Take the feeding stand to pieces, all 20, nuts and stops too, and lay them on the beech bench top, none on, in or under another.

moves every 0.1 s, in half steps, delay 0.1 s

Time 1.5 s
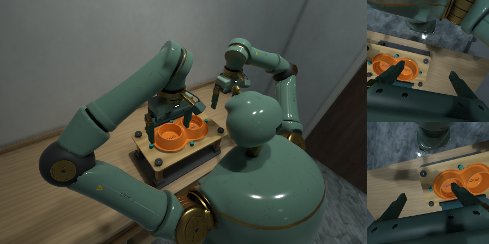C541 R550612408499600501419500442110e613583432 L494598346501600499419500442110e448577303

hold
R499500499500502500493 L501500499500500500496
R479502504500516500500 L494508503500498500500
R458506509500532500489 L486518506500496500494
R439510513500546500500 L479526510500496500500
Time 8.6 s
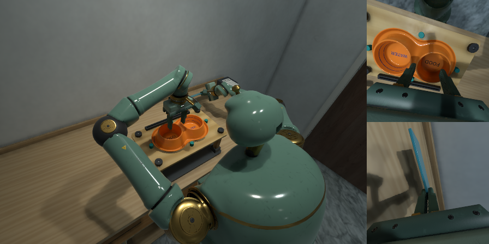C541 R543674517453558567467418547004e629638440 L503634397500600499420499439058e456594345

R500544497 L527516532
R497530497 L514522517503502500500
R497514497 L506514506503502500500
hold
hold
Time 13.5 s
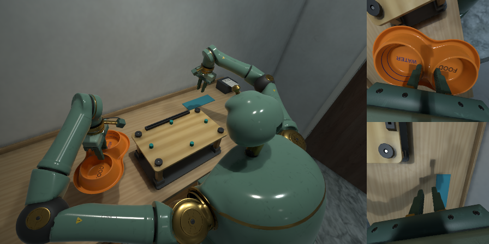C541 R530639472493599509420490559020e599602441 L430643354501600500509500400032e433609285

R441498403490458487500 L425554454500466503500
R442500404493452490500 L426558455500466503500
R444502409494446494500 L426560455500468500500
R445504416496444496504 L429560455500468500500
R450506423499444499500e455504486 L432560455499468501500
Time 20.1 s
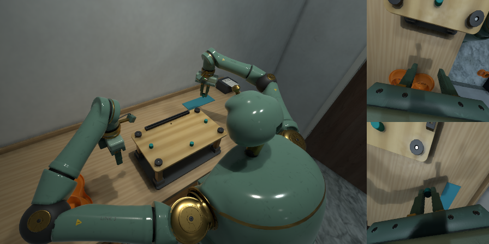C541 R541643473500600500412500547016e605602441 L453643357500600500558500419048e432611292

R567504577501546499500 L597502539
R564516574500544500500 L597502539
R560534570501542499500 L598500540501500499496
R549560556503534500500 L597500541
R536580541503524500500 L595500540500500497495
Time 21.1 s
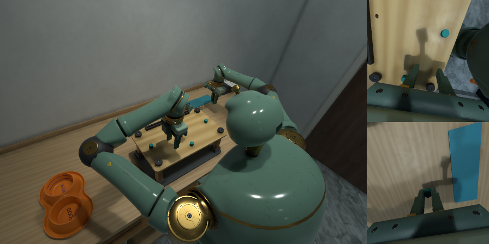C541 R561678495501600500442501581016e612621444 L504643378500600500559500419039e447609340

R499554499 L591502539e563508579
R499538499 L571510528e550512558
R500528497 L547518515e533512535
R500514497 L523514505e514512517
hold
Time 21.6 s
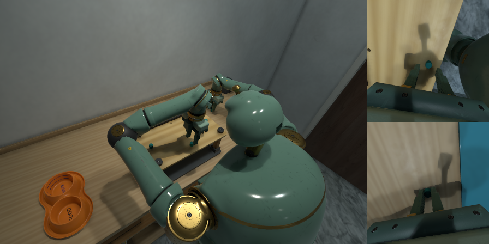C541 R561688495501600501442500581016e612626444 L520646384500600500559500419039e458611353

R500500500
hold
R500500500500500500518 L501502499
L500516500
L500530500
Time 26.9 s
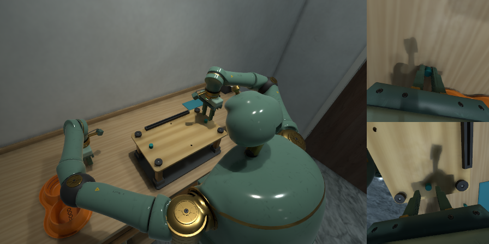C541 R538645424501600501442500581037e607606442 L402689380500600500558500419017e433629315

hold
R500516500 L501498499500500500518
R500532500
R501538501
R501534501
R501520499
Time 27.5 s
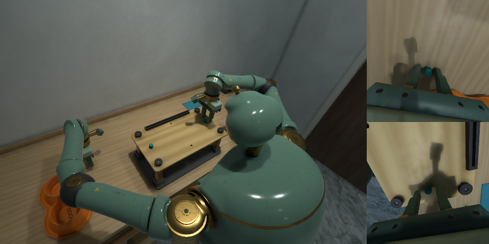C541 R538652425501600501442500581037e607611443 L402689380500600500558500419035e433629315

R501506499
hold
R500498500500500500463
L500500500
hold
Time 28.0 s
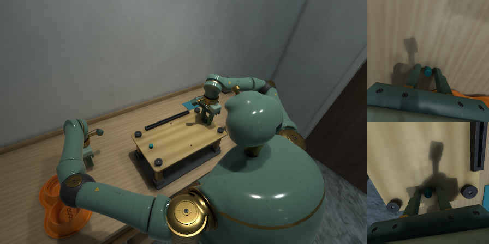C541 R538653425501600501442500581020e607611443 L402689380500600500558500419035e433629315

hold
hold
hold
R501482499 L501476499
R501464501 L501450499
R506444514 L501426499
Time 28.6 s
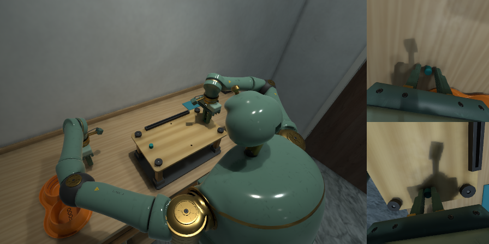C541 R538648425501600501442500581016e607609443 L402682380500600500558500419035e433626315

R509442534 L501412499
R512462565 L501404501
R514488589 L501404501
R517500600501500501500 L508404500
R518502602 L517408497
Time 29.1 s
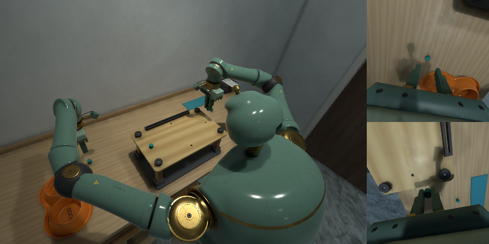C541 R541642444501600500442500581016e612603441 L403659380500600501558500419035e434613316

R517502600 L537416497
R517504600 L555428498
R515508602 L574450499
R517510600 L586472498500498500504
R515524596 L592488498
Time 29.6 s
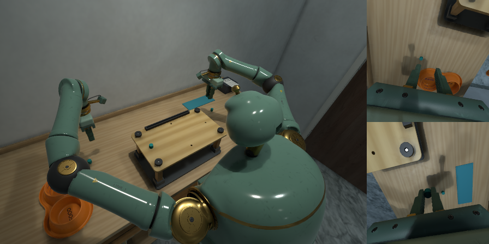C541 R546643471501600500442500581016e611603441 L419643380499600501558501419036e435604312

R515540590 L596496496
R512564571 L598502498e497512497
R508584547e487552513 L599502499e494514506
R503596523 L598502498500500497500
R500604508 L598502498
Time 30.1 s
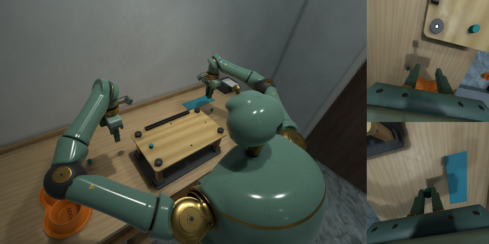C541 R549662488501600501442500581016e607613444 L445643379499600501559501419039e435606311

R497600500 L598500498500500497503
R500594497 L599502496
R501576499 L598500498499500499496
R500554500 L591500499499500499496
R499538499 L569510498
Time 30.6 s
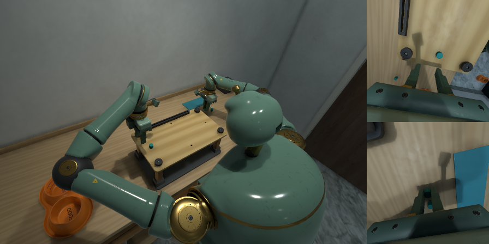C541 R549685488501600501442500581016e607625445 L470642379499600500559500419038e437607319

R500526497 L542518497
R500514497 L518514498
L507506499
L501500499501500499500
hold
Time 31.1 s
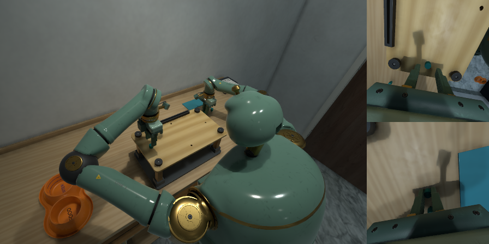C541 R548688488501600501442499581016e607627445 L476645378500600500559500419038e437609321

hold
hold
R500498500500500500518 L501516499
L501534499
L501540499
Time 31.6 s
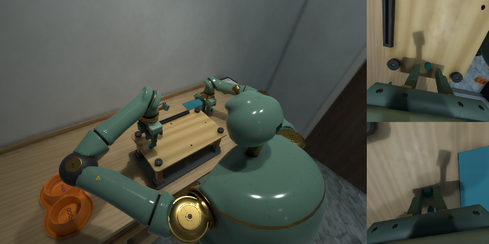C541 R548688488501600501442499581034e607627445 L476649378501600501559500419038e436611321

L501534499
L501520499
hold
hold
R501500499 L500498500500500500463
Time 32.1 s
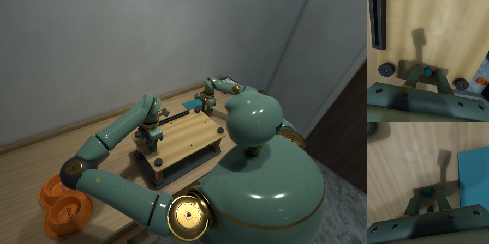C541 R548688488501600501442499581034e607627445 L476654378500600501559500419038e436614321

hold
L501498499
hold
hold
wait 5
R501472499500502500500 L503486497
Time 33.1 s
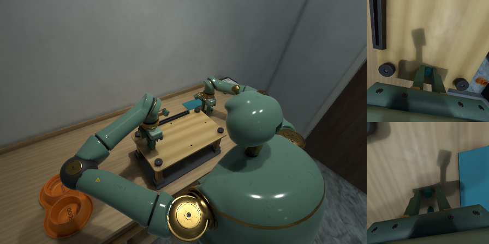C541 R548689488501600501442499581034e607627445 L476654378501600500559500419017e436614321

R501446499500508500500 L503474497
R500436497500534500500 L501462499
R499438499500562500500 L493456501
R500440500500574500500 L472460506
R500438500500576500500 L451468508
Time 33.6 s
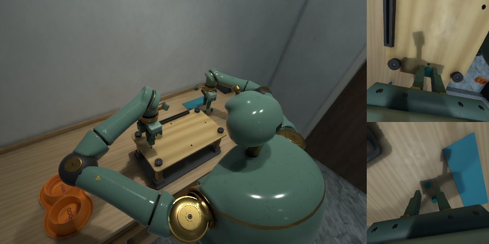C541 R548673488501600501478499597034e607620444 L474645379501600500559500419017e437608320

R500438500500578500500 L435482509
R500440500500578500500 L427494509
R501442499500578500500 L425502511
R500442497500576500500 L425504511
R499446493500576500500 L425504511
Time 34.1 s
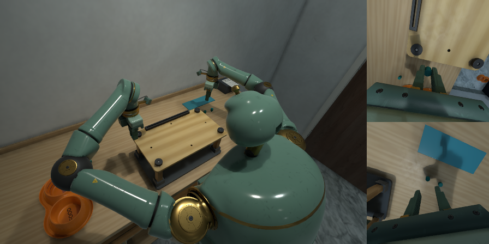C541 R549657488501600500549499587034e606613444 L454643382501600500559500419017e436606315

R497452489499578499500 L425504511
R496458484500578500500e492490500 L425502511
R491462480500578500505 L427502512
R490468476500578500500 L427502512
R488472472500576500500 L425504513
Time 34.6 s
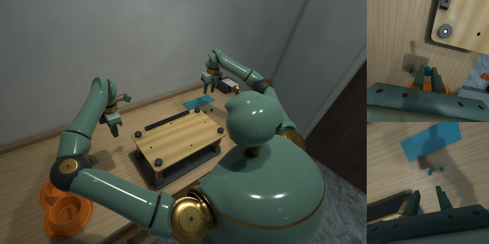C541 R547646484500600499595500531039e604610443 L434644385501600500559499419017e436605316

R487480468500576500500 L427514512
R486486463499578499500 L434526511
R483492458499578499500 L442540510500502503500
R480496455500578500505e500500500 L453554508
R478498454499578501500e500498500 L469566506e494544509
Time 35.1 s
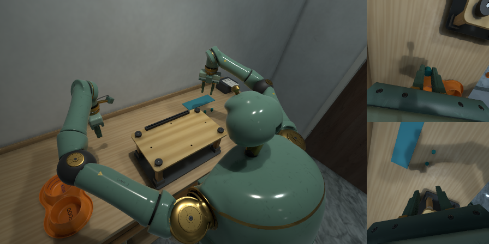C541 R542643473500600499591500459044e604610443 L416653388501600500558500419017e437609321

R480498452499578501500e497496500 L483572503
R480500452500576500500e494500500 L493574501
R480498452500578500500e492502500 L499574501
R480498452499578501500e487506502 L500574500
R480500452499578501503e489500500 L500574497
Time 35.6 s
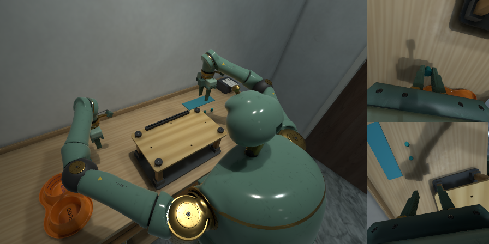C541 R536642460499600500540500408044e603610443 L414673389500600500558500419017e435621321

R478500454497578500500 L501564499
R480498452499578501500e483504500 L501550499
R481500454500576500500e483508500 L503536500
R481500456500570500500e480512500 L503526500
R486508466499554501500e482518502 L501520499
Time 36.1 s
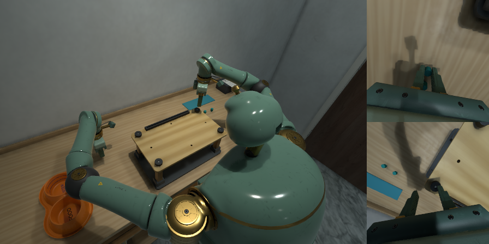C541 R530643448499600501470500405047e598612443 L414686389500600500558500419017e435628321

R491516477499536501506e490518502 L500516500
R497514489499518499500e496514501 L500510500
R500504497500506500497e497502500
Re500502500 L501500499
hold
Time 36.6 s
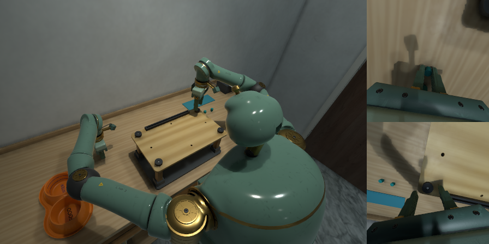C541 R529645445499600501454500411050e597615443 L414689389500600500558500419017e435629321

hold
hold
L501500499501500499518
hold
hold
hold
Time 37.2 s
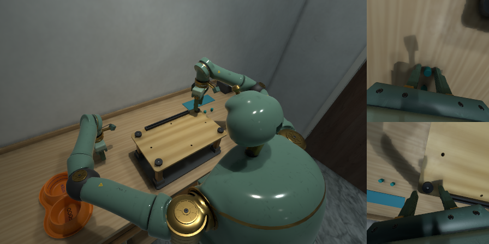C541 R529645445499600501454500411050e597615443 L414689389501600501558500419035e435629320

L500482500
L500454500500502500500
L500426500500512500500
L500404500500526500500
L501392499500536500500
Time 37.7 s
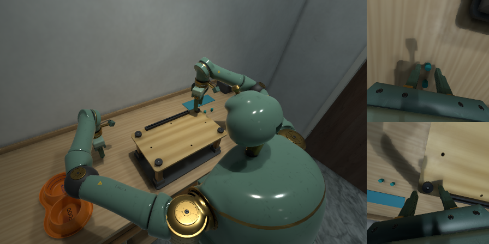C541 R529645445499600501454500411050e597615443 L414678389500600501553501415035e435621320

L504388499499540501500
L514392500497544500505
L534400502499550499500
L561418506500556500500
L585442508500558500500
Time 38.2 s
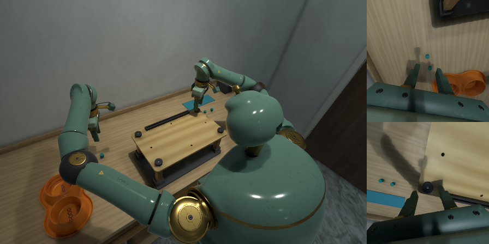C541 R529645445499600501454500411050e597615443 L419649390501600500512500401040e438605321

L601468509499554499505
L606488512499550499500
L610496513499548499504e506500514
L612500512500546500500
L595506509501540499500
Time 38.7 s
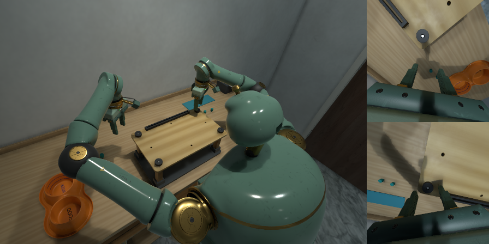C541 R529645445499600501454500411050e597615443 L446643393500600500464500407049e440602323

L571514505500530497500
L542518502500516497500
L517510503
L504502501500502500505
hold
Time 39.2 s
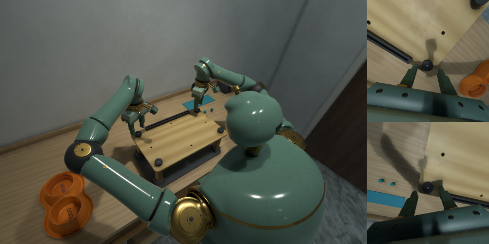C541 R529645445499600501454500411050e597615443 L458646394501600500447500415049e440603326

hold
L501500499500500500497
hold
hold
hold
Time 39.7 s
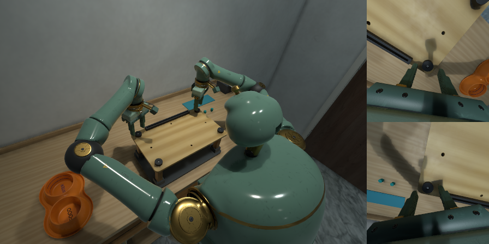C541 R529645445499600501454500411050e597615443 L459646394500600500446500416051e440603326

R500516497 L500514500
R500532500 L500530500
R500536500 L500536500
R501532499 L500532500
R501518499500498500500 L501518499
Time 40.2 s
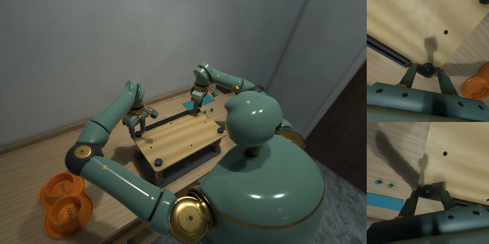C541 R529653445499600501454500411050e598620444 L458653394500600500446500416051e439607326

hold
hold
R500498497500500500460 L500498497501498499460
R499500499500500500460 L499498499501498499460
R500500500500500500461 L500498500500500500460
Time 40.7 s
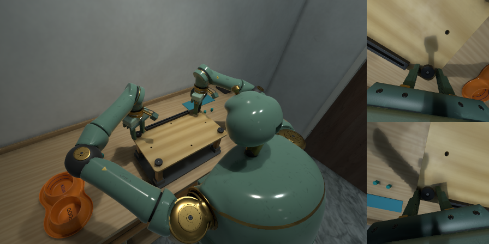C541 R529653445499600500455500411031e598621444 L459654394501600500447500415031e439607326

L500498500500500500490
L501498499500500500490
L501498499500500500490
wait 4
R501500499500454500500 L500500500500454500500
R501500499500408500500 L500500500500408500500
R501500499500390500500 L500500500500390500500e499518507
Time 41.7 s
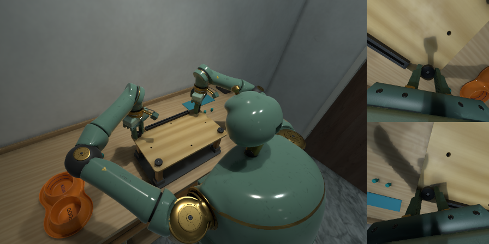C541 R529653445499600500477500403030e598619444 L459654394501600500468500405030e439609326

R501500499500390500500 L500498500499390499500
R500500500500390500500 L501498499500390500500
R500500500500390500500 L501498499500390500500
R500500500500390500500 L501498499499390499500e499524507
R501500499500390500500 L501498499499390499500
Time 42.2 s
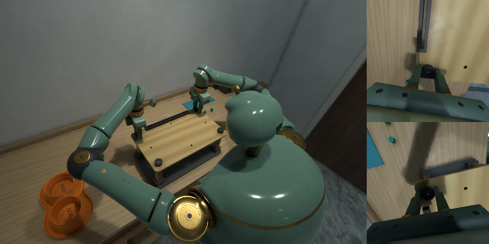C541 R529653445499600499572500431030e600612443 L460654394501600501566500425030e438614327

R501500499500390500500 L501498499500390500500
R501500499500390500500 L501498499500390500500
R500500500500390500500 L501498499499390499500
R500500500500390500500 L501498499499390499500
R501500499500390500500 L501498499500390500500
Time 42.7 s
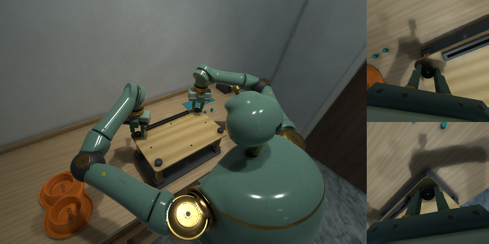C541 R529653446501600499593499538030e600607442 L460654395500600501596500529030e438619329

R501500499499390501500 L501498499500390500500e500504500
R501500499499390501500 L501498499500390500500e500492497
R501500499500390500500 L501498499500390500500
R501500499500390500500 L501498499500390500500e500502500
R500500500499390501500 L501498499500388500500e500496500
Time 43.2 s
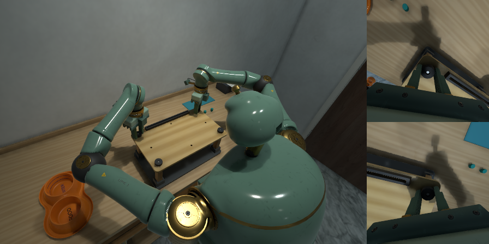C541 R528653446502600500524500597030e601603441 L459654396499600500533500594030e438619329

R500500500499390501500 L501498499500390500500e500494500
R500500500500388500500 L501498499500390500500
R501500499500390500500 L501498499500390500500e500500500
R501500499500390500500 L500498500500390500500e501494501
R501500499500390500500 L500498500499390499500e500498500
